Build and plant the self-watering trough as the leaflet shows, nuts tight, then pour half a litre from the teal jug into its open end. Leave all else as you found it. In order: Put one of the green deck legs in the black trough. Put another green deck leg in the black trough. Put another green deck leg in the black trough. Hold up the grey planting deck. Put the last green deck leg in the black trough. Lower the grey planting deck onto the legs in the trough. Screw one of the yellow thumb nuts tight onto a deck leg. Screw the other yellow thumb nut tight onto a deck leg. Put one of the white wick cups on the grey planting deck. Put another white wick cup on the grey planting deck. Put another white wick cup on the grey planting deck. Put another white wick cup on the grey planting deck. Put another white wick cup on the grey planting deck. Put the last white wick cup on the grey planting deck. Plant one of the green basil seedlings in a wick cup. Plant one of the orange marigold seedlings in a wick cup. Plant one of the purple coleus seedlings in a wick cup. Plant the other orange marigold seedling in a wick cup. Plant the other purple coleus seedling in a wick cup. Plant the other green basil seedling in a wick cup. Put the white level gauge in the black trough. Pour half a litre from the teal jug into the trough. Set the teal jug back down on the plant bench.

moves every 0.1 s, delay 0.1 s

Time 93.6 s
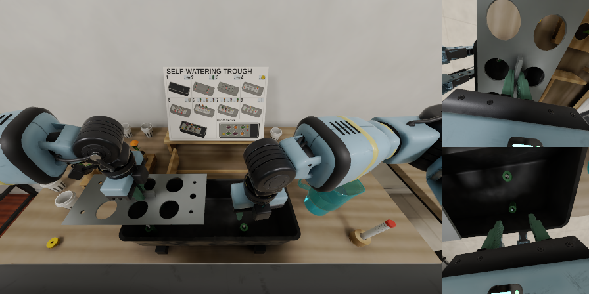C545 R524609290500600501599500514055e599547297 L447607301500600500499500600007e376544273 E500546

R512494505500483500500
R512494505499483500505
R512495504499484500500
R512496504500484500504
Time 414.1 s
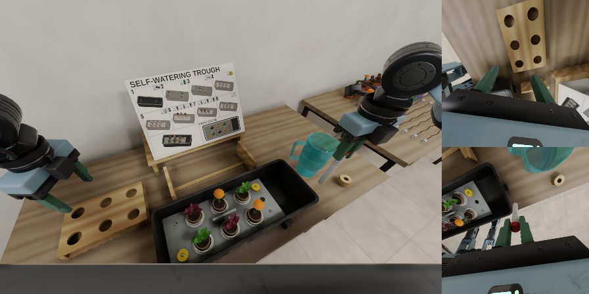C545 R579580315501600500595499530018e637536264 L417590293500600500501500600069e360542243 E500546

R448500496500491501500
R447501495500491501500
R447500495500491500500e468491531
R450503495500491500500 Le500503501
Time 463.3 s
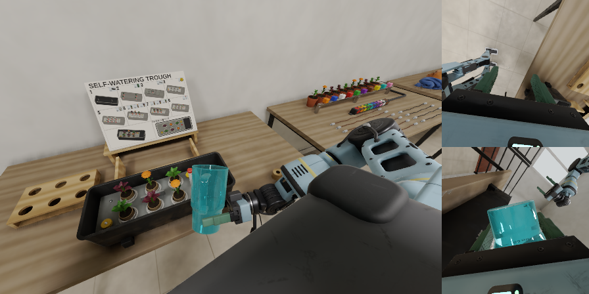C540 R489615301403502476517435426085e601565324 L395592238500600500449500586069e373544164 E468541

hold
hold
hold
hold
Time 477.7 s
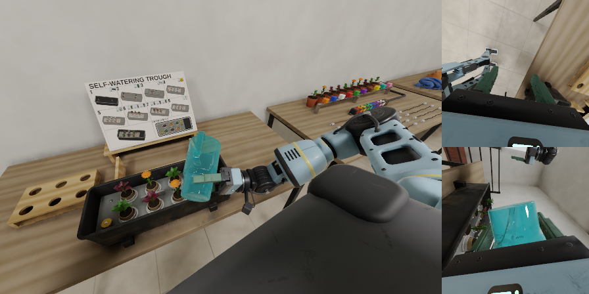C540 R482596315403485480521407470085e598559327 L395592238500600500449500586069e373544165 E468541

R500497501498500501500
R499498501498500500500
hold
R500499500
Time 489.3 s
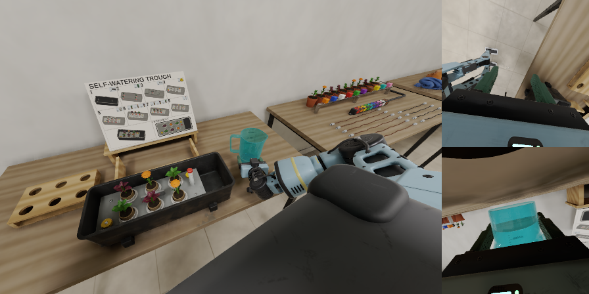C540 R536638386491524597400501491085e599575323 L395592238499600500449500586069e373544165 E468541

R499505501500501498500
R500504501500500498500
R500504500
R500503499
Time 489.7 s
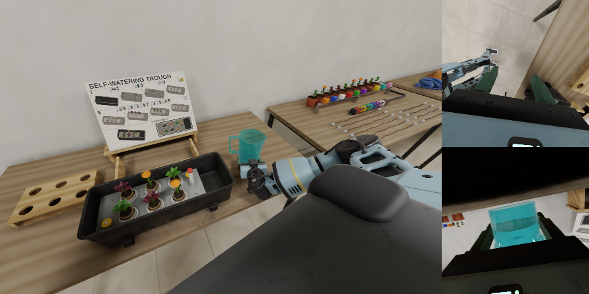C540 R535640386493525597400504492085e597576323 L395592238500600500449500586069e373544165 E468541

hold
R500500500
hold
hold
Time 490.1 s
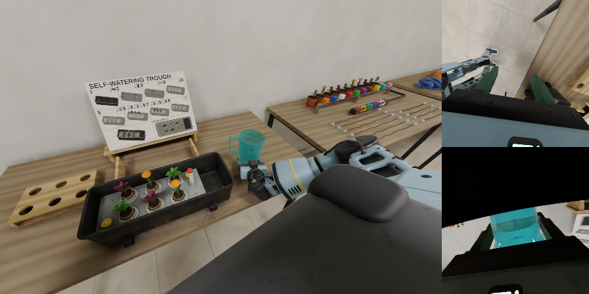C540 R535641386493525597400504491085e597577323 L395592238499600500449500586069e373544165 E468541

R499500500500500500523
hold
R500500500
hold
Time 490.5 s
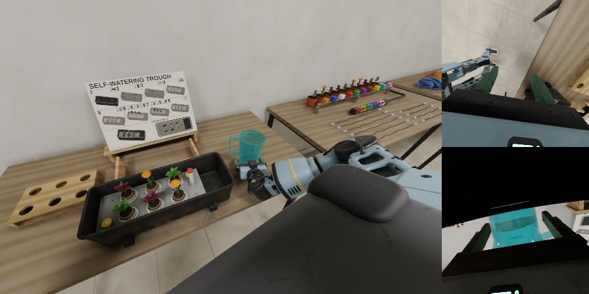C540 R535641386493525597400504491108e597577323 L395592238499600500449500586069e373544165 E468541

hold
hold
hold
hold
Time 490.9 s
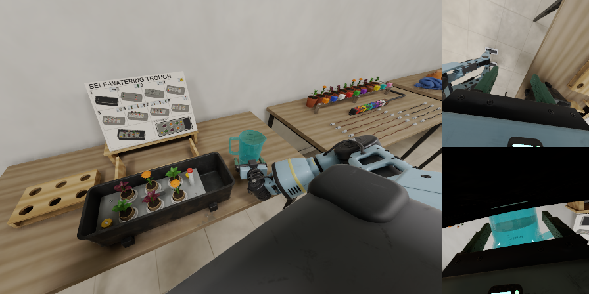C540 R535641386493525597400504491108e597577323 L395592238500600500449500586069e373544165 E468541

hold
hold
hold
R501499491
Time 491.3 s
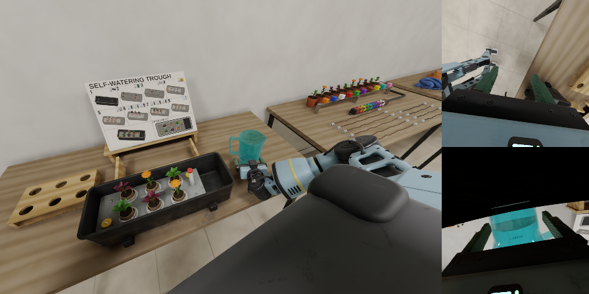C540 R535641386493525597400504491108e597577323 L395592238500600500449500586069e373544165 E468541

R502498482500500501500
R503498474501500502500
R504496470501500502500
R505490472500500502500
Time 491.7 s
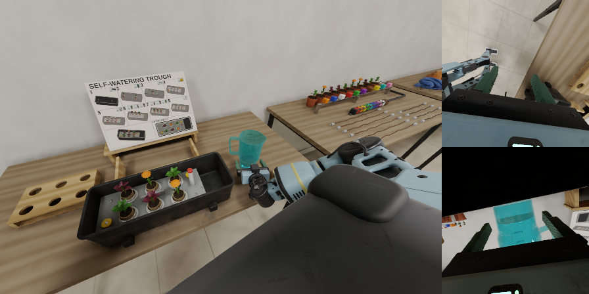C540 R536640378492524597400502491108e599577322 L395592238500600500449500586069e373544165 E468541

R505481477
R504474485
R502469492e512484499
R501468495
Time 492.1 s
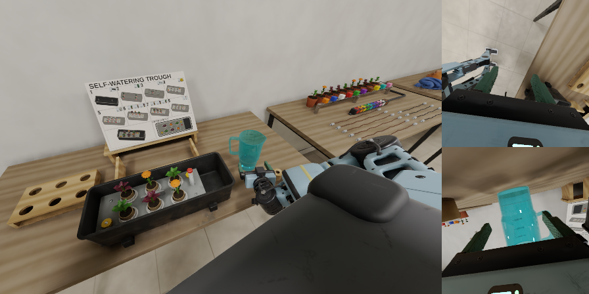C540 R538631369492524597400500491108e605574319 L395592238500600500449500586069e373544165 E468541

R502468494
R505470489
R506473483
R507479479
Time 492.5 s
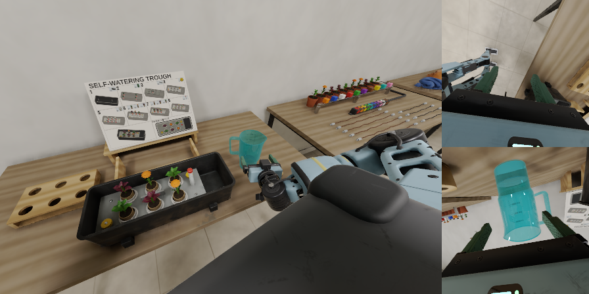C540 R540618364492524597400500491108e611567317 L395592238500600500449500586069e373544164 E468541

R507483477
R507487478
R507489481
R505491485
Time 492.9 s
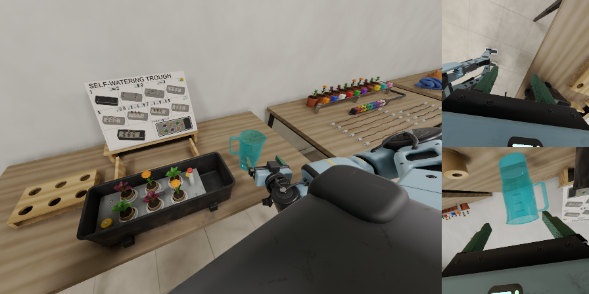C540 R543611355492524597400500491108e615564314 L395592238500600500449500586069e373544165 E468541

R504493489
R502496494
hold
hold
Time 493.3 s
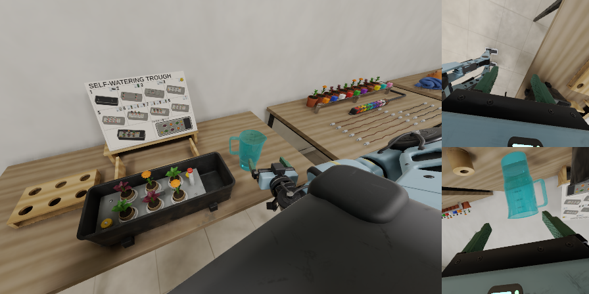C540 R544608351492524597400500491108e618563312 L395592238500600500449500586069e373544165 E468541

hold
hold
hold
hold
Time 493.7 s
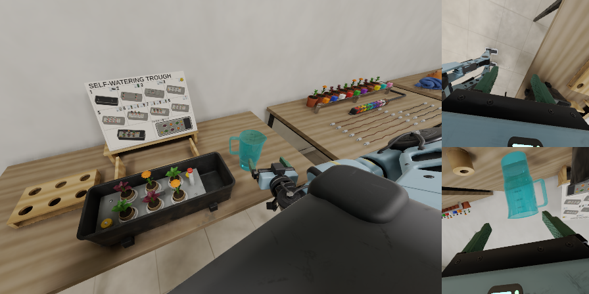C540 R544608351492524597400500492108e617563312 L395592238500600500449500586069e373544165 E468541

hold
hold
hold
hold
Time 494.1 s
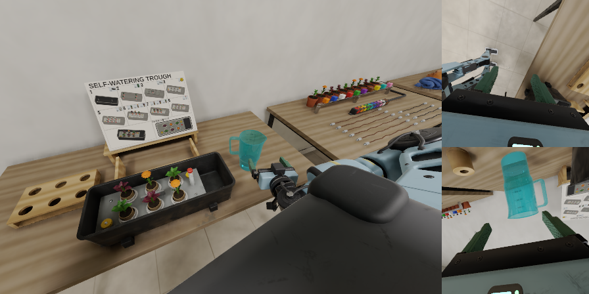C540 R544608351492524597400500492108e617563312 L395592238499600500449500586069e373544165 E468541

hold
hold
hold
hold
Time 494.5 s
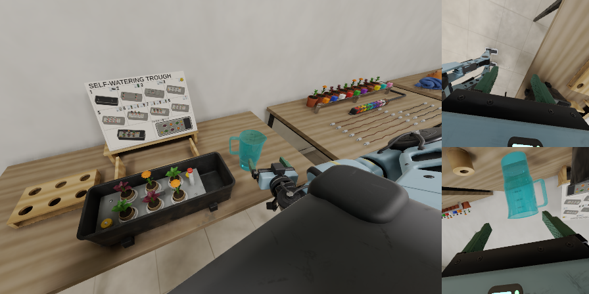C540 R544608351492524597400500491108e617563312 L395592238499600500449500586069e373544165 E468541

hold
hold
hold
hold
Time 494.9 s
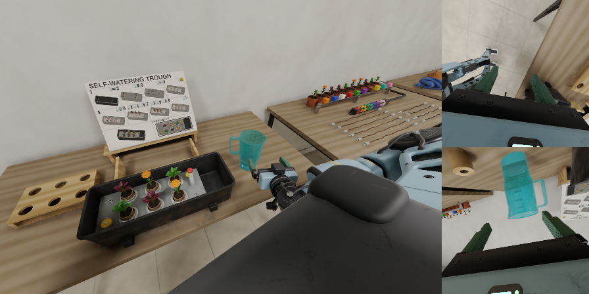C540 R544608351492524597400500491108e617563312 L395592238500600500449500586069e373544165 E468541

hold
hold
hold
hold
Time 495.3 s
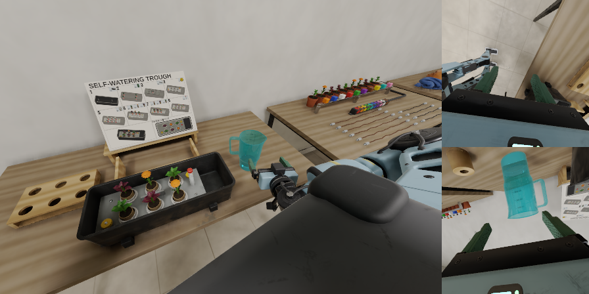C540 R544608351492524597400500491108e617563312 L395592238500600500449500586069e373544165 E468541

done
